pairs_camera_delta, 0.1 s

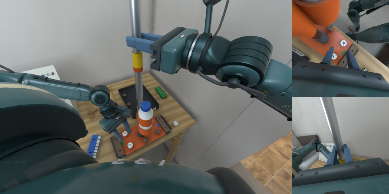R -22 -131 277, -83 -38 41, 56 -60 58, 21. L -91 162 527, 32 81 50, -61 58 -55, 41. Base. Head 32 46. Camera 565, 0 -70 -72

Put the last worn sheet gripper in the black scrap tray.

R: position x=+0 y=+1 z=+2 rotation rx=-0.2 ry=+0.2 rz=+0.0 grip=-21 | L: position x=+6 y=-46 z=+20 rotation rx=+1.6 ry=+9.0 rz=+10.3 | base forward=+0 left=+0 turn_left=+0.0
